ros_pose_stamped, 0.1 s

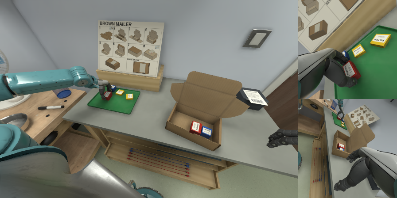R 410 -270 1033, 1 0 -100, 50 86 0, 85, tips 15 -3 124, 21 97 125, 4 97 125. L 442 505 908, 0 0 -100, -94 -34 0, 51, tips 15 -13 124, 22 -79 126, 4 -79 126. Base. Head 29 44. Camera 153 40 1334, 63 35 -70, 48 -88 0
right_pose: {position: {x: 0.4097, y: -0.2697, z: 1.0331}, orientation: {x: 0.261, y: 0.965, z: 0.001, w: 0.004}}
right_gripper: {position: 0.0849}
right_thumb: {thumb_x: 0.0152, thumb_y: -0.0031, thumb_z: 0.1244}
right_index: {index_x: 0.0212, index_y: 0.0966, index_z: 0.1253}
right_middle: {middle_x: 0.0043, middle_y: 0.0969, middle_z: 0.1254}
left_pose: {position: {x: 0.4422, y: 0.5054, z: 0.9080}, orientation: {x: -0.818, y: 0.575, z: 0.002, w: 0.000}}
left_gripper: {position: 0.0510}
left_thumb: {thumb_x: 0.0152, thumb_y: -0.0128, thumb_z: 0.1245}
left_index: {index_x: 0.0215, index_y: -0.0786, index_z: 0.1256}
left_middle: {middle_x: 0.0042, middle_y: -0.0790, middle_z: 0.1257}
base: {forward: 0.0000, left: 0.0000, turn_left: 0.000}
head: {pan: 0.503, tilt: 0.771}

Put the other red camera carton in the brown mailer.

right_pose: {position: {x: 0.4097, y: -0.2698, z: 1.0332}, orientation: {x: 0.261, y: 0.965, z: 0.001, w: 0.004}}
right_gripper: {position: 0.0845}
right_thumb: {thumb_x: 0.0154, thumb_y: -0.0032, thumb_z: 0.1244}
right_middle: {middle_x: 0.0043, middle_y: 0.0970, middle_z: 0.1255}
left_pose: {position: {x: 0.4437, y: 0.4963, z: 0.9495}, orientation: {x: -0.815, y: 0.579, z: 0.001, w: 0.001}}
left_gripper: {position: 0.0360}
left_thumb: {thumb_x: 0.0163, thumb_y: -0.0298, thumb_z: 0.1224}
left_index: {index_x: 0.0211, index_y: -0.0680, index_z: 0.1245}
left_middle: {middle_x: 0.0043, middle_y: -0.0725, middle_z: 0.1246}
base: {forward: -0.0001, left: -0.0001, turn_left: 0.000}
